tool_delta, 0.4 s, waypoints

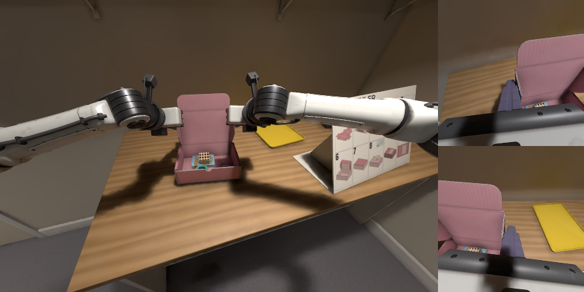R 65 293 480, -16 64 75, 99 9 13, 0. L -161 294 465, 5 64 77, 100 -10 1, 0. Base. Head -5 40. Camera 1258, 0 64 77, 100 0 0

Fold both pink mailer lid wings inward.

R499490500499500500500 L499512501501500500500 B500500500 E501500
